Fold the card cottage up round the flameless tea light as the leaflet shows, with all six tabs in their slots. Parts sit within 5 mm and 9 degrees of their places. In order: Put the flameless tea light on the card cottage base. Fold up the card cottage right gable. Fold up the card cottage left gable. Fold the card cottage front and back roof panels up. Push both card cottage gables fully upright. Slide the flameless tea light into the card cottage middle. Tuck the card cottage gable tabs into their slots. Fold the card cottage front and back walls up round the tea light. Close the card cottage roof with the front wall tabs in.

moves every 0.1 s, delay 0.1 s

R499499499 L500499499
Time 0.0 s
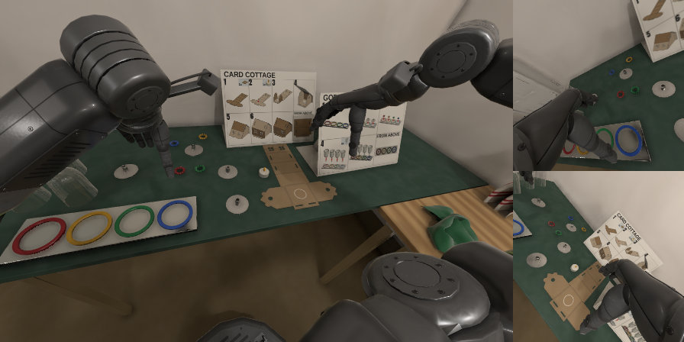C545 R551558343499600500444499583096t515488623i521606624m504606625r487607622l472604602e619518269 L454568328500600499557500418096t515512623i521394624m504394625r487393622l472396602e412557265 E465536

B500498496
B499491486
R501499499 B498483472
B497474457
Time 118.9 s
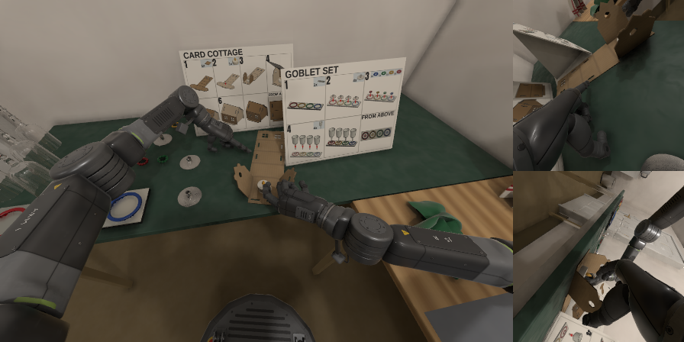C550 R517601318489531595401500488081t515499625i524594625m506594625r490540566l479539560e620577255 L465618369496600500400496504061t516482607i527355596m506457574r490460566l478461560e419565301 E503540

R500500499494500499500
R499500499494500499500 Li500498498
R498502499494500499500
R497503500494500499500
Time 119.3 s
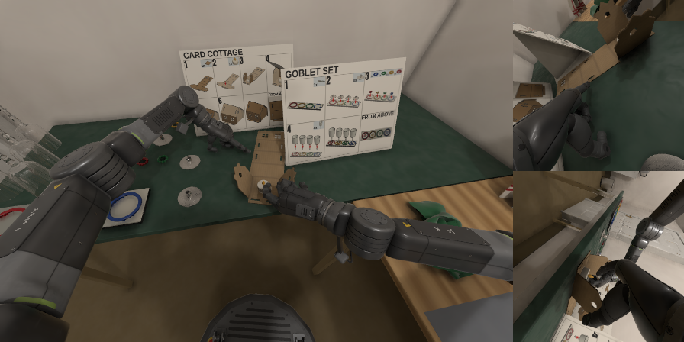C550 R517602318489539592401500488081t515499625i524594625m506594625r490540566l479539560e620574257 L465618369496600500400496504061t516482607i526357597m506457574r490460566l478461560e419565301 E503540

R497505501494500499500 Li500499498
R496506501494500499500
R496507501493500499500 Li501500500
R496505500495500500500 Li500502502
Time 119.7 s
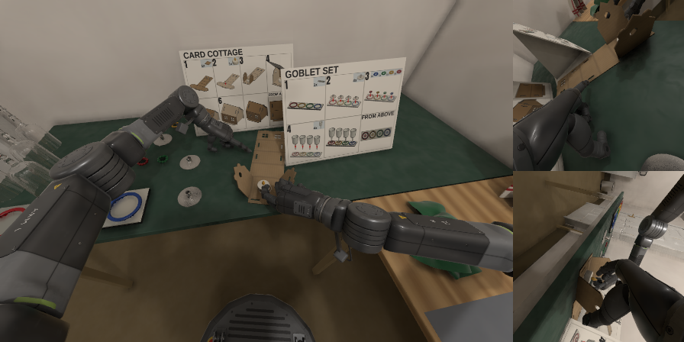C550 R516605318489546588401500488081t515499625i524594625m506594625r490540566l479539560e619572260 L465618369496600500400496504062t516482607i526355595m506457574r490460566l478461560e419565301 E503540

hold
R499500499499500500500
R500499499
hold
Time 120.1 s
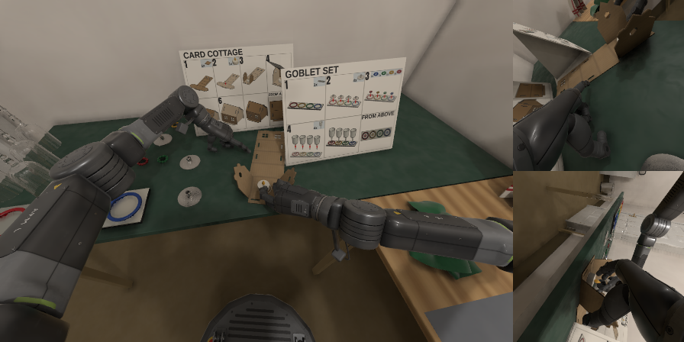C550 R515606318489550586401499488081t515499625i524594625m506594625r490540566l479539560e618572261 L465618369496600500400496504061t516482607i527357597m506457574r490460566l478461560e419565301 E503540

hold
L500499500
R500498499500501500500t500504500i500495500m500495500 L500499499
R500497499501503500500 L501498498500499501500
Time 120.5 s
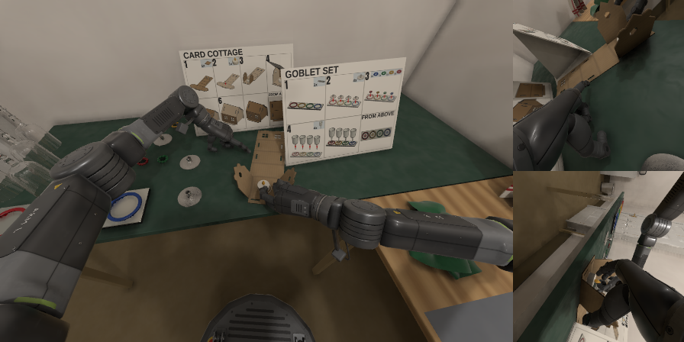C550 R515607318490551586401500488080t515499625i524594625m506594625r490540566l479539560e618572261 L465618369496600500400496504061t516482607i527357597m506457574r490460566l478461560e419565301 E503540

R501496498501505500500t500504500m500495500 L502497496500498501500
R502496498501507500500t500504500i500495500m500495500 L503497495500497502500
R503495498501508500500t500504500m500495500 L504497494500497502500
R503495498502508500500t500504500i500495500m500495500 L504497494500497502500
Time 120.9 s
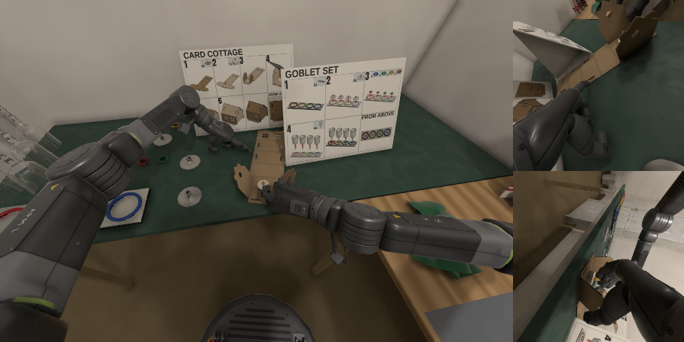C550 R516605318496550587400500495068t515504625i524587625m506587625r490540566l479539560e617573262 L466617368494600500400494501061t516482607i527357597m506457574r490460566l478461560e418565300 E503540

R503494498502508500500t500504500i500495500m500495500 L504497495500497502500
R503495498502507500500t500504500i500495500m500495500 L504498495500496502500
R502496498501506500500t500504500i500495500m500495500 L505498495500496502500
R501496499501505500500t500504500i500495500m500495500 L504497494500497502500
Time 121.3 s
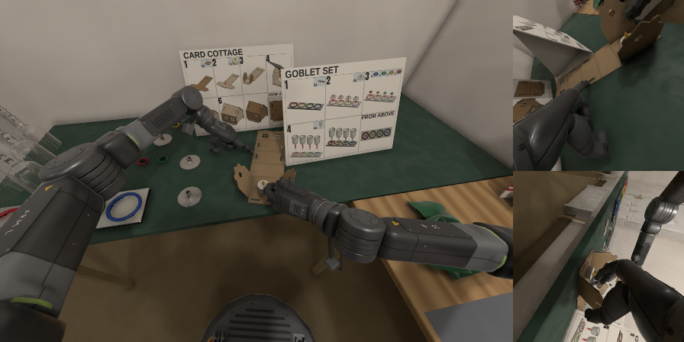C550 R518604317505548588400499506056t515510625i524581625m506580625r490540566l479539560e615577262 L468617366490600500401490496061t516482607i527357597m506457574r490460566l478461560e415565299 E503540

Rt500504500i500495500m500495500 L504497494500497502500
Rt500504500i500495500m500495500 L504496494500497502500
Rt500504500i500495500m500495500 L504497494500497502500
Rt500504500i500495500m500495500 L504497494500497502500
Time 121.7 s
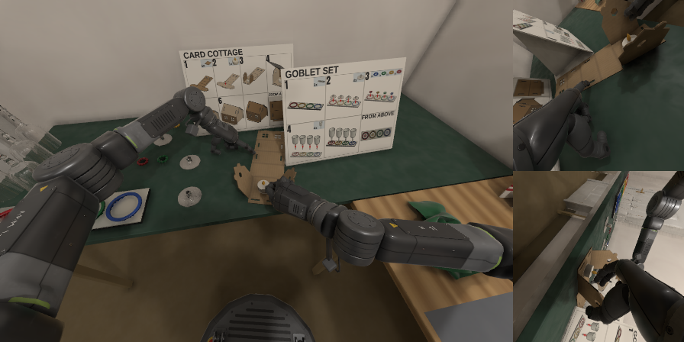C550 R518603317507548588400499509046t515514625i524575626m506575625r490540566l479539560e615578263 L469616364488599499401488492061t516482607i527357597m506457574r490460566l478461560e414565299 E503540

Rt500505500i500495500m500495500 L504498495500496502500
Rt500505500i500495500m500495500 L504498495500497502500
Rt500505500i500495500m500495500 L503498496500498502500
Rt500505500i500495500m500495500 L502499496500498501500
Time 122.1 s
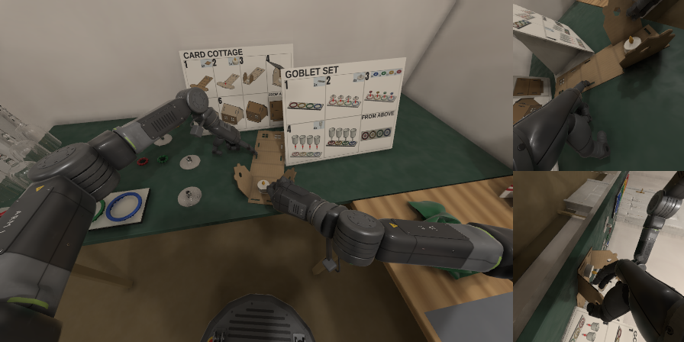C550 R518603317507548588400499509035t515519625i524569626m506568625r490540566l479539560e614578263 L471615363485599499402485488061t516482607i527357597m506457574r490460566l478461560e412564299 E503540

Rt500505500i500494500m500495500 L502499497
Rt500506500i500494500m500495500 L501501498
Rt500506500i500494500m500495500 L500502498
Rt500506500i500494500m500495500 L500503498
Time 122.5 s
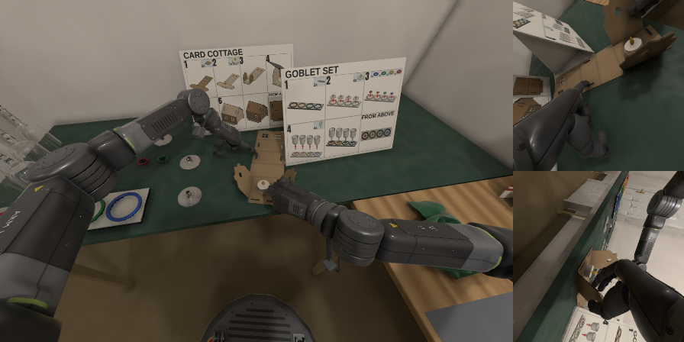C550 R518603317507548588400499509022t515525625i524562626m506562625r490540566l479539560e614578263 L471616362485599498402485486061t516482607i527357597m506457574r490460566l478461560e412564299 E503540

Rt500506500i500494500m500495500 L500502499
Rt500506500i500494500m500495500 L500502499
Rt500506500i500494500m500495500
Rt500506500i500495500m500495500 L500501499i500501501
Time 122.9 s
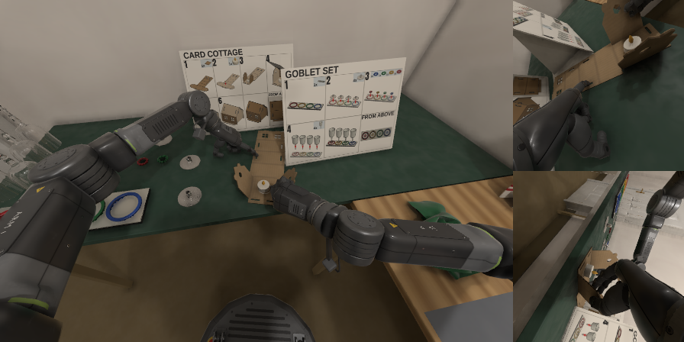C550 R518603317507548588400499509008t515533625i524555626m506556626r490540566l479539560e614578263 L471617362485599498402485487061t516482607i526357596m506457574r490460566l478461560e412565298 E503540

Rt500502499i500497499m500499499 Li500501502
Rt501513495i498492496m500496497r500500499l500501499 Li501501502
Rt502524490i496487494m500492495r500500497l501500497
Rt503531486i495484492m499488493 L500500499500500501500i501502502
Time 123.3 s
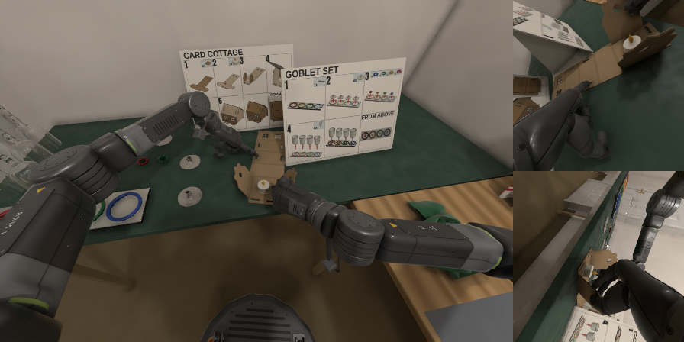C550 R518603318507548588400499509002t516535624i524554626m506551624r490540565l478539559e615578263 L471617362485599498402485487061t516482607i527356597m506457574r490460566l478461560e412565298 E503540

Rt503527487i496483492r500500497l501501497 Li501500500
Rt504527488i498481492r500500497l501500497 Li500499499
Rt504526488l500500498 Li499499499
Rt502526488i495482492m501493497r500500497l500500498 Li497499498
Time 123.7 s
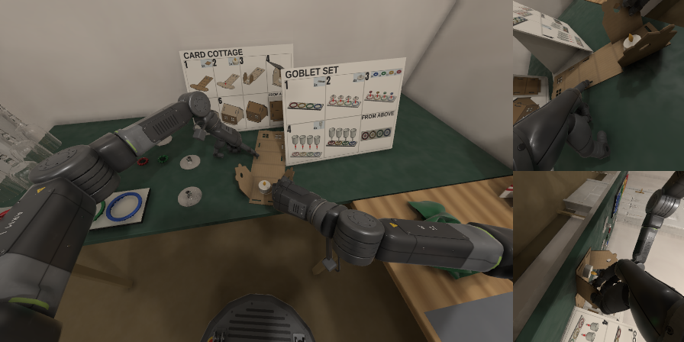C550 R518603318507548588400499509000t515538623i521553626m504548622r490540561l479539555e615578263 L471617362485599498402485487062t516482607i528355595m506457574r490460566l478461560e412565298 E503540

Rm501493496l500500498 Li497498498
R500498500t503526488r500501497l500501498 Li497499499
R500497500 Li498502503
R501497501500499500500 L498498499i500502503
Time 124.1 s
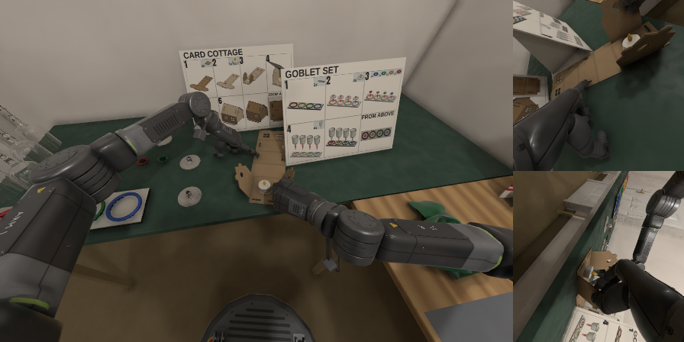C550 R518603318507548588400499509000t515538623i519553626m502548622r490541558l479540553e615578263 L471618362485599498402485487063t516482607i525353592m506457574r490460566l478461560e412565298 E503540

R501497501500498500500t502526488i500482491r499501499l500501499 L496498498i502501501
R501498502500495500500 L492499498i504499499
R501499503501493500500 L489499498i504499498
R501500505500492499500i497484492m503492495r500501499l500501499 L487499498i503499498
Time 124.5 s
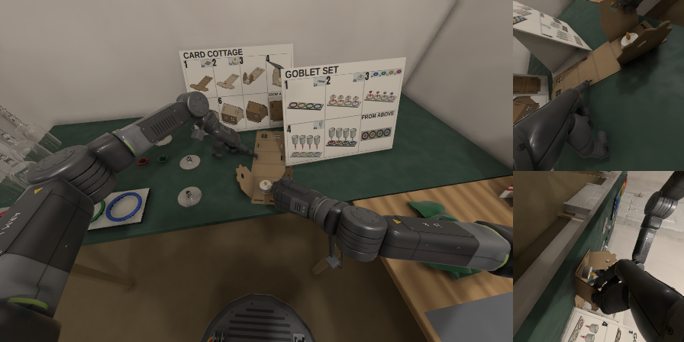C550 R518602319503548588400499504000t515538623i522552625m502548622r490542557l478541552e616576262 L469617362485599498402484487062t516482607i528354594m506457574r490460566l478461560e411565298 E503540

R501500505500491500500 L486498497i501499498
R501500506500491500500t501526488i495485493m501491495r500501499 L486499496i499498498
R502501505500490500500i492489495 L485500496i496498498
R501501506499491499500 L487500495i496498498
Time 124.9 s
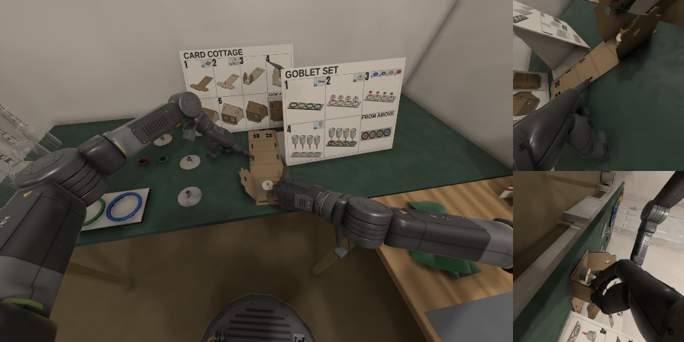C550 R518603321492547588400499491000t515538623i525550625m507550623r490543556l478542551e619571260 L463617361485599498402485487063t516482607i528353592m506457574r490460566l478461560e406565296 E503540

R501500506499491500500i495487494 L489499495
R500499504500493500500i497484492 L491499496i500500501
R500499503500495500500 L493499497i501502502
R499500502500497500500i495486493 L495499498i501501502
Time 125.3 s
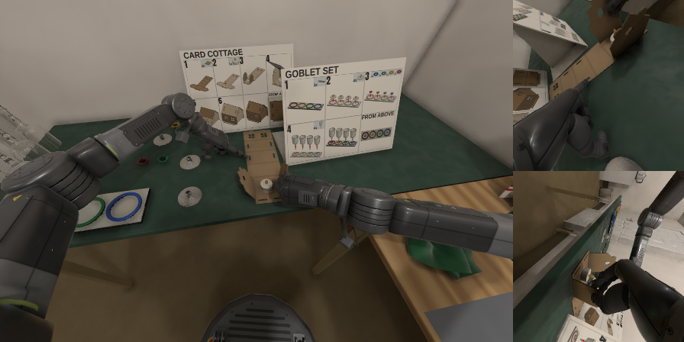C550 R518603323484547587402500482000t515538623i525551625m506550623r490543556l478542551e621567260 L460617359484599498402484487063t516482607i526352592m506457574r490460566l478461560e404566295 E503540

R499500501500498500500 L497499499i501499498
Li500498498
hold
Rt502526488i493488495m499489494 Li500499498
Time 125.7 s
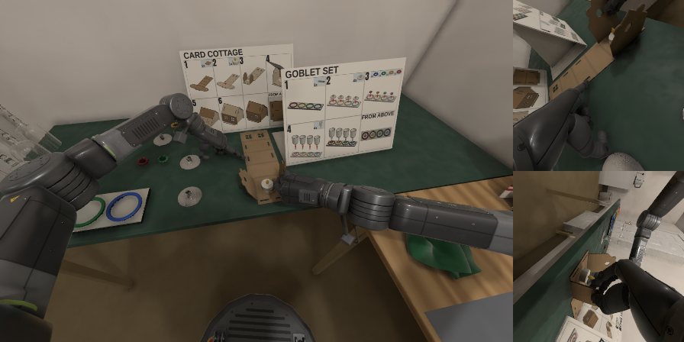C550 R518603324481547586402499479000t515538623i527549624m506550623r490543556l478542551e621566260 L459617359484599498402484487062t516482607i527354594m506457574r490460566l478461560e403566294 E503540

Li500500499
Li500501502
Ri493488494m501488493 L498497500i500503504
L494493500500499499500i500503503e496494499
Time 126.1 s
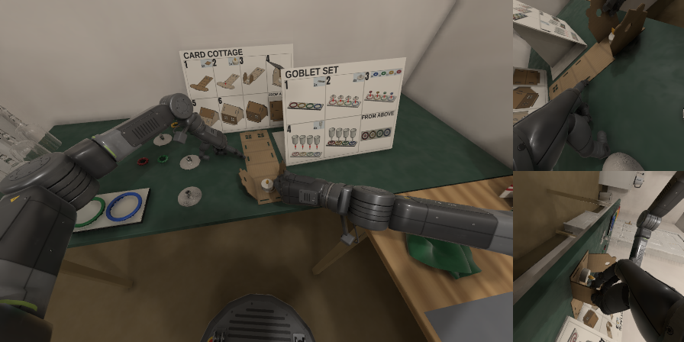C550 R518603324482547586402499479000t515538623i527549625m503550623r490543556l478542551e621566260 L459617359484599498402484487062t516482607i527354594m506457574r490460566l478461560e403566294 E503540

L490491502500497499500i500501501
L490491503501496498500i501500500
Rt503526488i495487493 L492493504501495498500i500499500
L495496505501494498500i500500501
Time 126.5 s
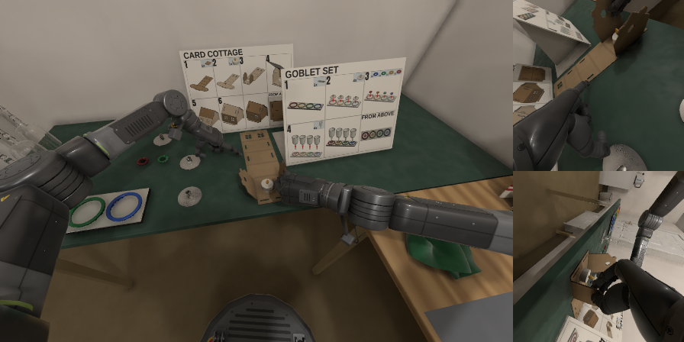C550 R518603324482547586402500479000t515538623i525550625m505550623r490543556l478542551e621565260 L455615361487599498403486482061t516482607i527356596m506457574r490460566l478461560e400564293 E503540

L497498506500493499500
R500499499501500500500 L498500506500492499500i500499498
R500499498503500501500 L499499506500493499500
R500498497505500501500 L499500506501493499500
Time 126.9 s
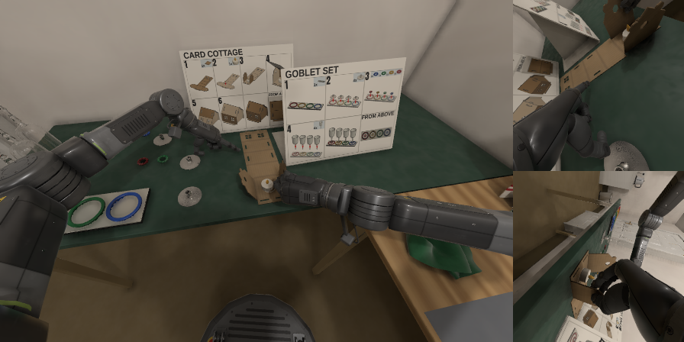C550 R518603324482546587402500479000t515538623i525550625m505550623r490543556l478542551e621566260 L455614363488599497404488474061t516482607i527356596m506457574r490460566l478461560e400564293 E503540

R500499496507500501500 L499500506501493499500i500501501
R500498495508500501500 L498500506501493499500
R501499495508500502500 L498500507500493499500
R502499495508500502500 L498501507500493499500
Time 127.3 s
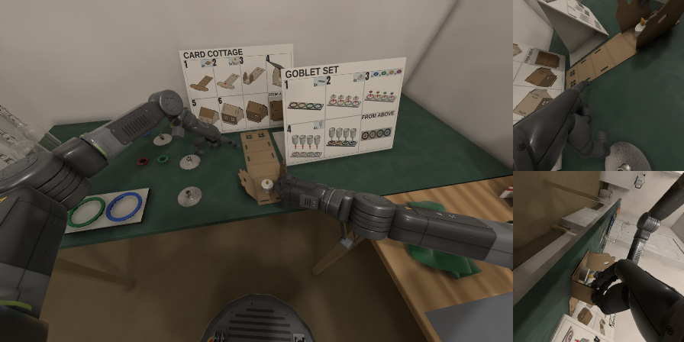C550 R518602322481538590402500479000t515538623i525550625m505550623r490543556l478542551e621570257 L454615365490599497407489465061t516482607i527356596m506457574r490460566l478461560e400564293 E503540

R502499496507500501500t504526488i494486493m499487491 L499503507501493499500
R501499496506500500500 L498504506501493499500
R500498497504500500500 L498504505501495499500
R500499498503500501500 L499503504500496499500
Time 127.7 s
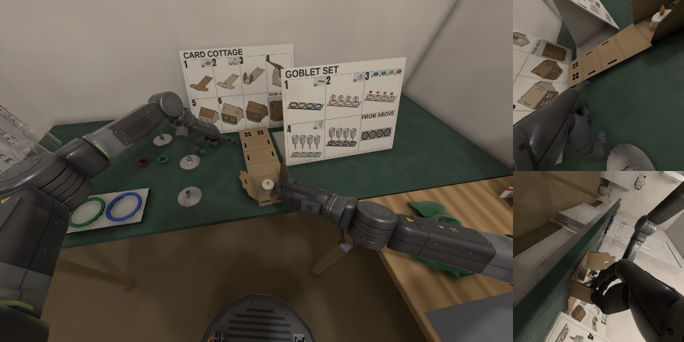C550 R518602321481530593402500479000t516537624i527549624m507550623r490543556l478542551e622576252 L453617369492600496411491455061t516482607i527356596m506457574r490460566l478461560e401565293 E503540

hold
hold
hold
hold
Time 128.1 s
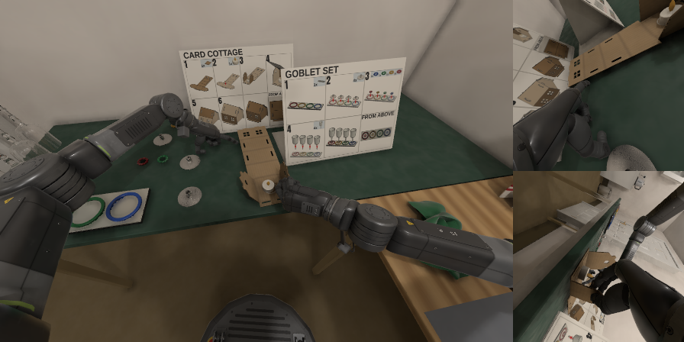C550 R518602321480528594402500479000t516537624i527549624m507550623r490543556l478542551e622577251 L454617369492600496412491454061t516482607i527356596m506457574r490460566l478461560e401565293 E503540

R500499498502500500500
R500499498503500500500 L500499498
R500500497505500501500 L500500497
R500500497506500501500 L500500496
R500500496506500501500t504527488i492486493
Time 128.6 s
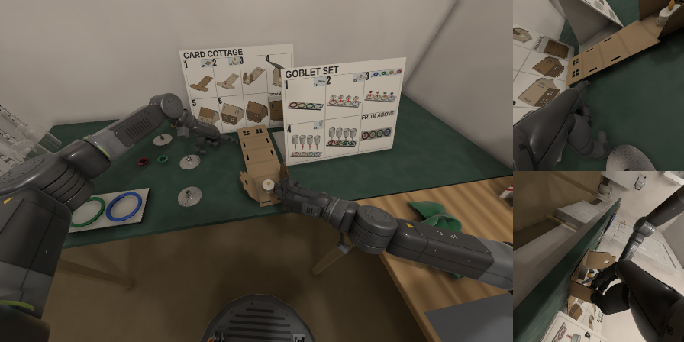C550 R518601321480525595402500480000t516537624i527549624m507550623r490543556l478542551e622579250 L454617369492600496412491454061t516482607i527356596m506457574r490460566l478461560e401565293 E503540

R501500496506500501500 L501499498
R501500497505500501500 L504500499
R500500498 L506500499
L509500501
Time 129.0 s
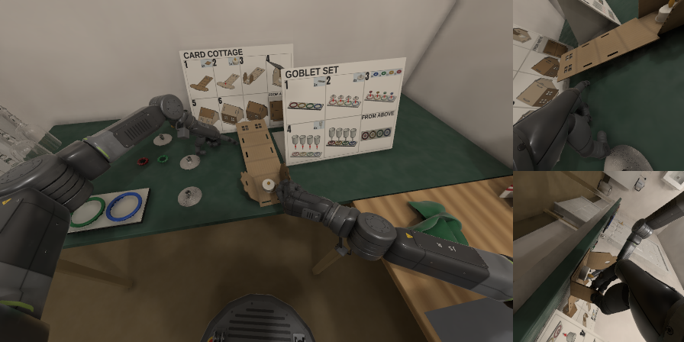C550 R519601320480518596402500479000t516537624i526549624m507550623r490543556l478542551e622584246 L454618369492600496412491454061t516482607i527356596m506457574r490460566l478461560e401566293 E503540

L511499502
L512499503
L512498502
L510498501
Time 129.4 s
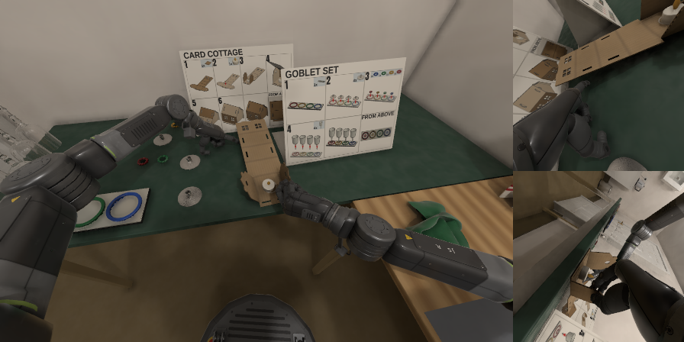C550 R519601320480517596402500479000t516537624i526549624m507550623r490543556l478542551e621584246 L459618370492600496412491454061t516482607i527356596m506457574r490460566l478461560e404566295 E503540

Rt506527488m498486491 L507498500
hold
L501499499
hold
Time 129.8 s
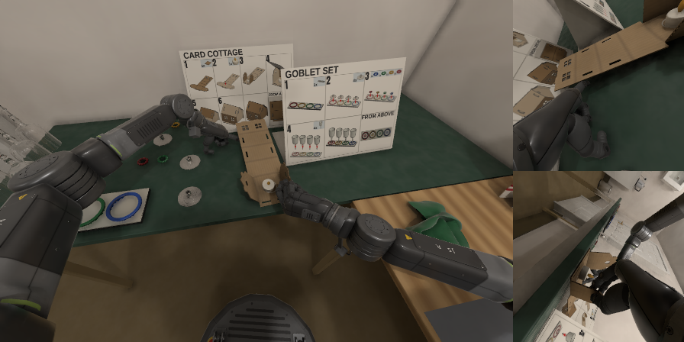C550 R519601320480517596402500479000t516537624i526549624m506550623r490543556l478542551e621584246 L461618370492600496412491454061t516482607i527356596m506457574r490460566l478461560e405566295 E503540

Rm499485490
hold
L501498501501500499500
L501496504502500498500
L502495505502501496500
R500500500499500500500 L502495503503501494500
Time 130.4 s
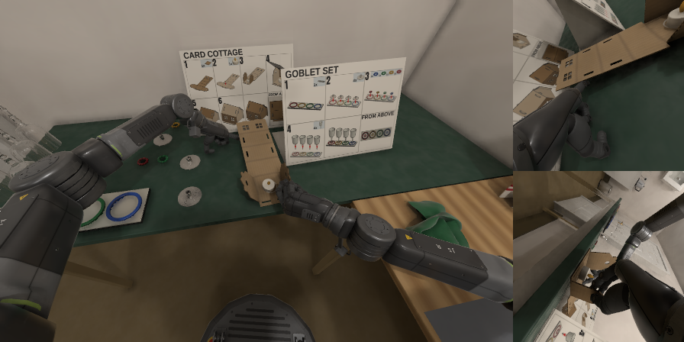C550 R519601320480517596402500479000t516537624i526549624m506550623r490543556l478542551e621584246 L461617371494600498412493454061t516482607i527356596m506457574r490460566l478461560e406566295 E503540

R499500500497500500500 L502494499504502493500
R498500501495500499500 L501492498504502492500e490502494
R498500502493500498500 L502491497504503490500
R499501503492500498500 L503490497505503490500
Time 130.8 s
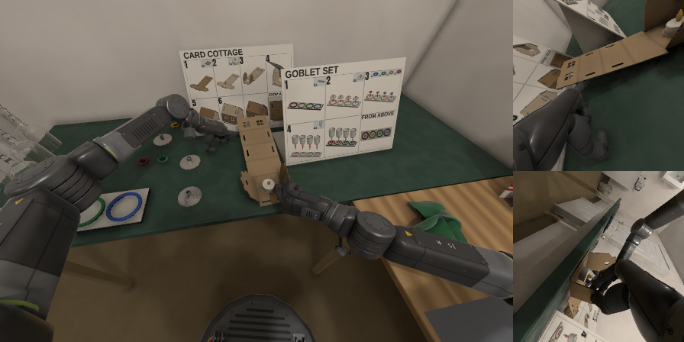C550 R518602320480523595402500479000t516537624i526548624m506550623r490543556l478542551e622581249 L463614372506600503410506457061t516482607i527357597m506457574r490460566l478461560e402568293 E503540

R499501503492500498500 L505489496505504489500
R499501503492500498500e500481515 L505487495505504489500i499501501
R499501504492500498500 L505486494504505490500
R500501504492500499500i493485492 L506484493504506491500i499501502
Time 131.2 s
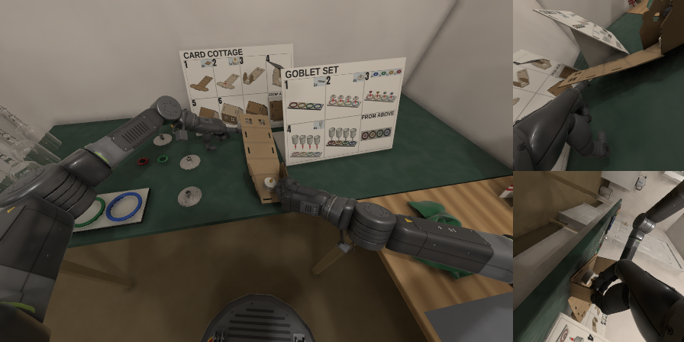C550 R518602322481532593402501479000t515537624i526548624m506550623r490543556l478542551e622576253 L465611371518598508410520461060t516482607i526357597m506457574r490460566l478461560e400570291 E503540

R500501502494500499500 L506482492503507493500i500501502
L504481490502507495500i502500500
Rt507527488i496487494 L502482490500506497500i503499498
L501484490500505499500i504499498
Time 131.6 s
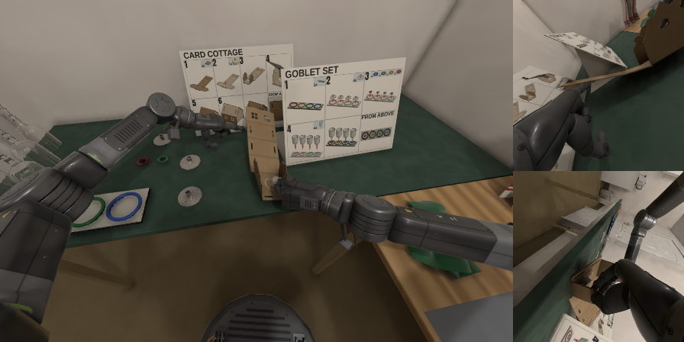C550 R518603322481538591402501479000t515537624i523549624m506549622r490543556l478542551e622571256 L467604368527596510409529470059t516482607i526359600m506457574r490460566l478461560e398571290 E503540

Ri498488495 L501487492500504500500
Ri500491496m498486490 L502491493500503500500i502497496
R500501500i499488494 L501494496500502500500i499498498
Ri495485492 Li498499499
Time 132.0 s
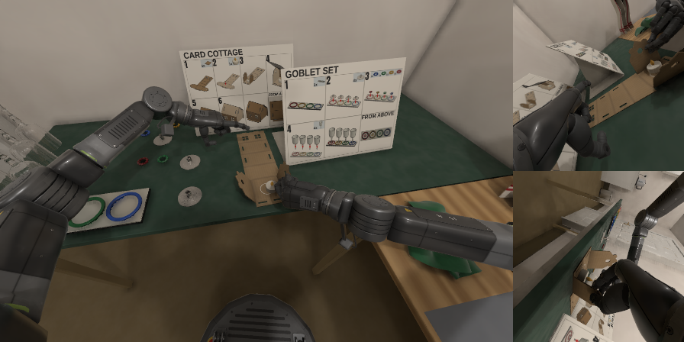C550 R518603323481538591402501479000t517537624i523550625m506548622r490543556l478542551e621571257 L468600365528596508408529475061t516482607i529357597m506457574r490460566l478461560e397570290 E503540

Ri497486493m498488491 L500498499
hold
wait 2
Rt504528487i498487494
Lt501504504i499502502m500499505r500500501
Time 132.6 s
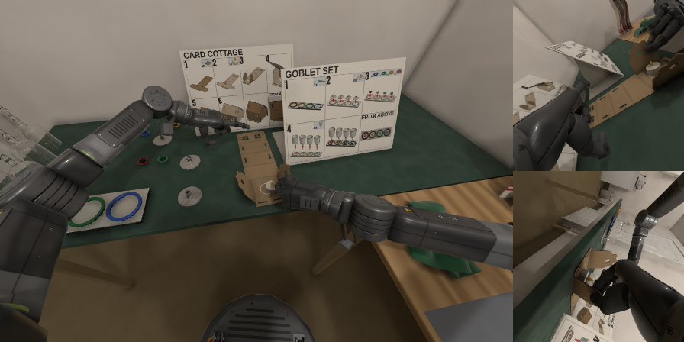C550 R518603323481538591402501479000t517537624i523550625m506548621r490543556l478542551e622570257 L468600365528596508408529475061t516482607i527357597m506457574r490460566l478461560e397570290 E503540

Lt502517512i497506506m499490521r500501512l501502505
Ri494485493 Lt501533512i495509508m497456540r497477541l499493529
Rt503528487i493485492m499489492 Lt497544499i495511508m498423530r494436546l494459544
Lt498537487m499424510r495418526l488422524
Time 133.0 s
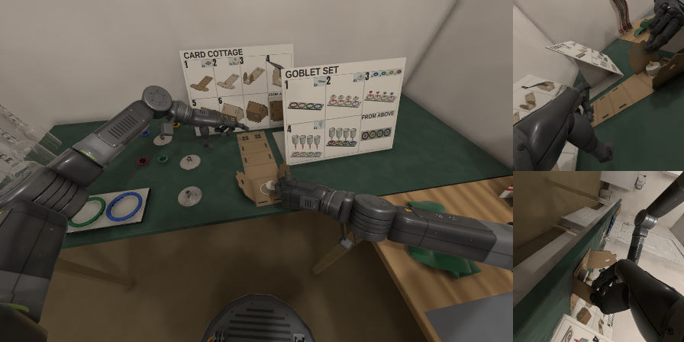C550 R518603323481538591402501479000t517537624i522550625m506548621r490543556l478542551e622571257 L468600365528596508408529475094t517507622i523364604m505433609r489452596l479460579e397570290 E503540

Ri499488495m499488492 Lt498521486r500438501l489425497
Lr503472492l494454479
Lr503488494l501484486
Rt503527488i496486493 L500499499t500498501i500504503m500504503r501498501l505501501
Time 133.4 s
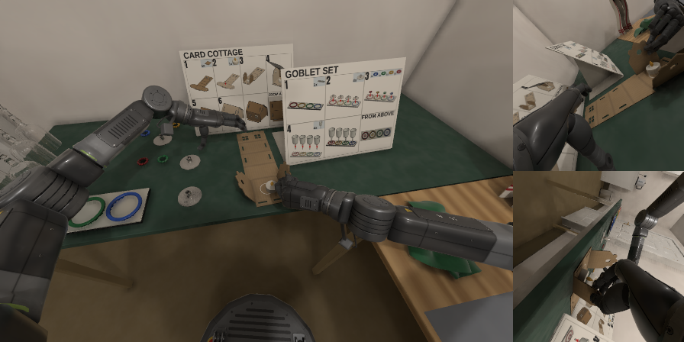C550 R518603323481538591402501479000t517537624i524550625m505548621r490543556l478542551e622571257 L468600365528596508408529475096t515536607i521370607m504370609r487377609l467379588e397570290 E503540

R499500499 L505499500500500501500t500496504i500506505m500506504r500501503l504502503
R499500498502500501500 L511499502501501503500t500496504i500506505m500506505l502504504
R499500497503500501500 L519499503501501506500t500496504i500505504m500505504r500503502l501502503
R500499497504500501500 L523499503501501508500t500496503i500504503m500504503r500502501
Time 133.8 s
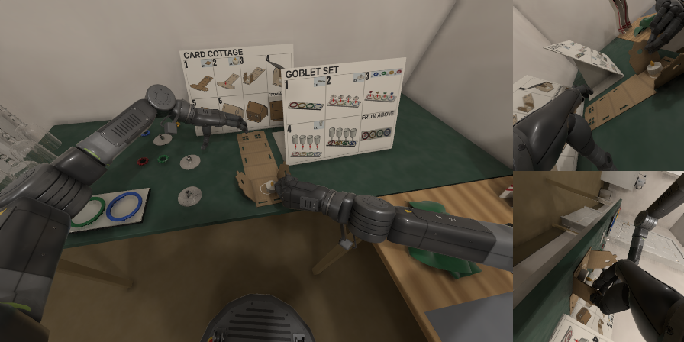C550 R518603322481537591402500479000t516537624i523550625m505548621r490543556l478542551e622571256 L471600365526596508407527476096t515532611i521376612m504376613r488376611l471382591e399570291 E503540

R501499496504500501500 L525498503501501508500e519487513
R501498496505500501500 L525498503502501508500i500500501m500499500
R500498496505500501500 L525498504502501508500t500498501i500502501m500501501
R499498497505500501500t502527488 L526500503502501508500t501500500i500501500m500500501
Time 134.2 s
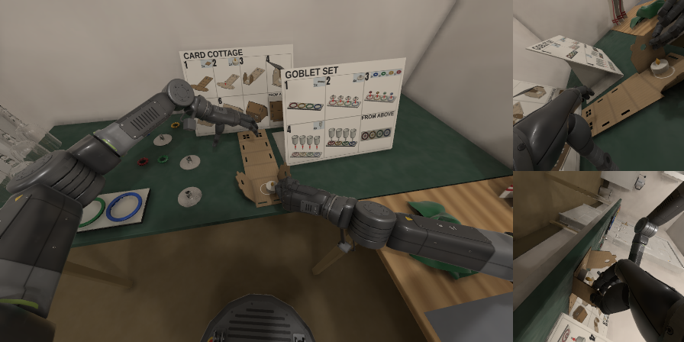C550 R518602321481531593402500479000t517537624i524550625m505548621r490543556l478542551e622574254 L480600367515598509404517478096t515529613i521378614m504378615r488378612l472382591e405566295 E503540

R500499497504500501500 L525500503502500508500t500499501i500502501m500502501
R500499498504500501500 L525500503502500508500i500499500m500500499
R500499497504500500500 L524499503501501508500t500499500m500500499
R499499497504500500500 L521500503501501507500m500499500
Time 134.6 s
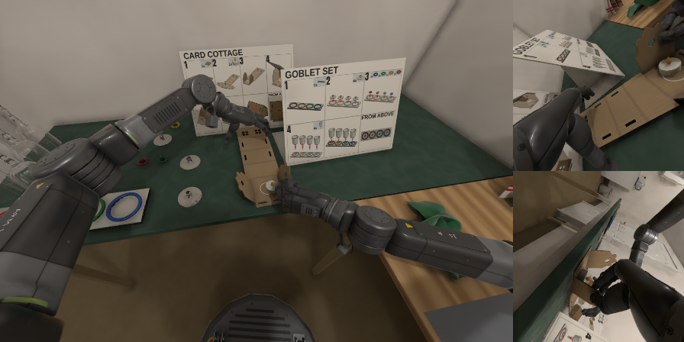C550 R518602321480526595402500479000t517537624i524550625m505548621r490543556l478542551e622578251 L490601369503599511402505479096t515527615i521379615m504379615r488378612l472382591e417561301 E503540

R499499498503500500500 L516500502501501505500
R500499498502500501500t501527487 L510500501501500503500
L504499500
R499499499501500500500
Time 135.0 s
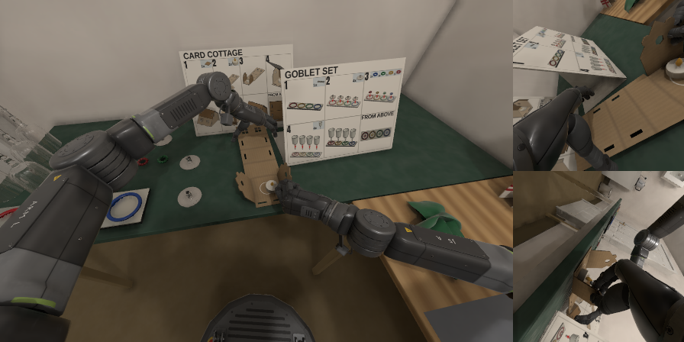C550 R518602320480523595402500479000t516537624i524550625m505548621r490543556l478542551e622580249 L495601370498599512402500479096t514526614i521379615m504378616r488378612l472382591e423560303 E503540

hold
hold
R500499499
L499501499
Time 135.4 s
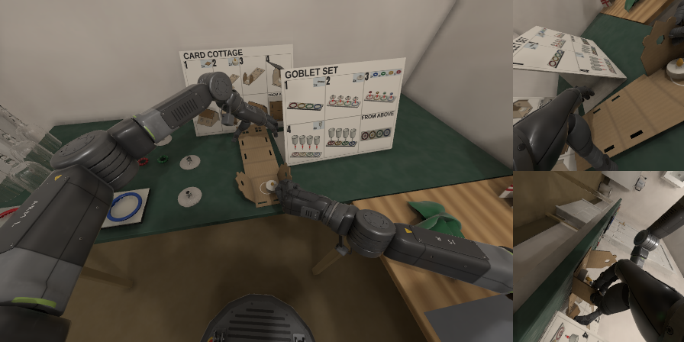C550 R518602320480523595402501479000t516537624i524550625m505548621r490543556l478542551e622580249 L495601370498599512402500479096t514526614i521379615m504378616r488378612l472382591e423560303 E503540

Rt500527488 L499504500
L500509501
L500513502501500500500
L500515501
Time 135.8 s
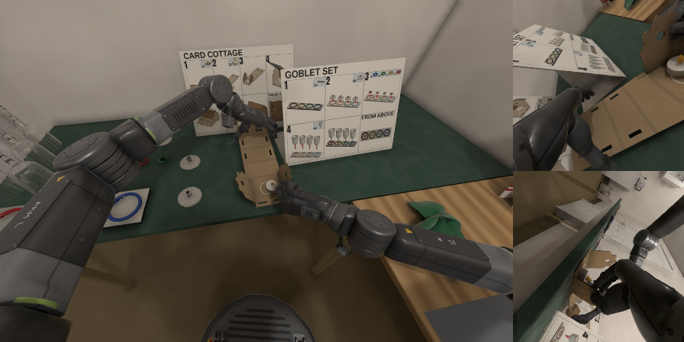C550 R518602320480523595402501479000t516537624i524550625m505548621r490543556l478542551e622580249 L495604370498599512402500479096t514526614i521379615m504378616r488378612l472382591e423562302 E503540

L500515499
L500512498
L500508498e500501500
L500504499
